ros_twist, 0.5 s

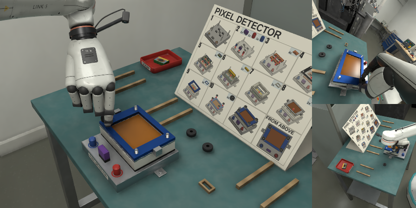R 491 12 94, 0 0 -100, -57 -82 0, 9, tips 21 46 176, 22 89 178, 10 64 89, -14 61 79, -32 59 72. Base. Camera 68 -517 611, 61 52 -59, 64 -77 -2

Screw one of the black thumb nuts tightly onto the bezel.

twist: {linear: {x: 0.000, y: 0.000, z: 0.000}, angular: {x: 0.00, y: 0.00, z: 0.00}}
gripper: {position: 0.015}
thumb: {thumb_x: -0.004, thumb_y: -0.025, thumb_z: 0.004}
index: {index_x: -0.002, index_y: 0.023, index_z: 0.004}
middle: {middle_x: 0.000, middle_y: 0.000, middle_z: 0.000}
ring: {ring_x: 0.000, ring_y: 0.000, ring_z: 0.000}
little: {little_x: 0.000, little_y: 0.000, little_z: 0.000}
cmd_vel: {linear: {x: 0.000, y: 0.000}, angular: {z: 0.000}}
